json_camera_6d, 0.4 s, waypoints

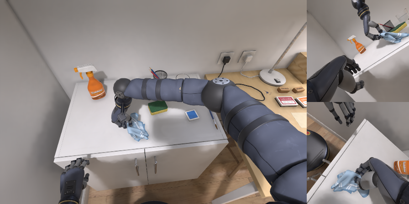R -109 104 704, 45 54 71, -89 33 31, 0, tips 16 44 122, 21 58 125, 4 56 124, -12 52 121, -28 54 110. L -267 271 616, -9 10 99, 14 99 -9, 31, tips 15 -24 124, 21 -70 125, 4 -70 125, -13 -70 121, -28 -72 109. Camera 1444, 0 -63 -77
{"right": {"position": [-0.109, 0.104, 0.704], "rotation": [0.063, 0.772, -0.632, -0.893, 0.327, 0.310], "gripper": 0.000, "thumb": [0.016, 0.044, 0.122], "index": [0.021, 0.058, 0.125], "middle": [0.004, 0.056, 0.124], "ring": [-0.012, 0.052, 0.121], "little": [-0.028, 0.054, 0.110]}, "left": {"position": [-0.267, 0.271, 0.616], "rotation": [0.986, -0.126, 0.107, 0.136, 0.987, -0.086], "gripper": 0.031, "thumb": [0.015, -0.024, 0.124], "index": [0.021, -0.070, 0.125], "middle": [0.004, -0.070, 0.125], "ring": [-0.013, -0.070, 0.121], "little": [-0.028, -0.072, 0.109]}}

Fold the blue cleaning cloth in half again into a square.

{"right": {"position": [-0.132, 0.115, 0.715], "rotation": [0.063, 0.772, -0.632, -0.893, 0.327, 0.310], "gripper": 0.000, "thumb": [0.017, 0.055, 0.118], "index": [0.020, 0.047, 0.121], "middle": [0.004, 0.053, 0.123], "ring": [-0.012, 0.052, 0.121], "little": [-0.028, 0.054, 0.110]}, "left": {"position": [-0.267, 0.271, 0.616], "rotation": [0.986, -0.126, 0.107, 0.135, 0.987, -0.086], "gripper": 0.031, "thumb": [0.015, -0.024, 0.124], "index": [0.021, -0.070, 0.125], "middle": [0.004, -0.070, 0.125], "ring": [-0.013, -0.070, 0.121], "little": [-0.028, -0.073, 0.109]}}
